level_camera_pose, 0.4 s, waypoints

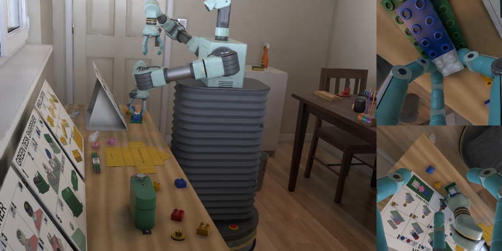R -194 272 2274, 1 100 -1, 53 -1 -85, 83, tips 0 -50 147, 43 24 147, -43 25 147. L -215 574 2055, -1 100 0, -100 -1 -8, 18, tips 0 34 146, 5 -6 146, -5 -6 146. Base. Camera 598, 2 29 96, 100 -7 0
R452568819501600499553499415083t500500500i500500500m500500500 L446644764499600500400499492018t500500500i500500500m500500500 B500500500

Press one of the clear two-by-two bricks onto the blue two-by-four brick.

R451568819501600499553499415083m500499500 L446643764500600500400500493018t500476492i477517481m523517480
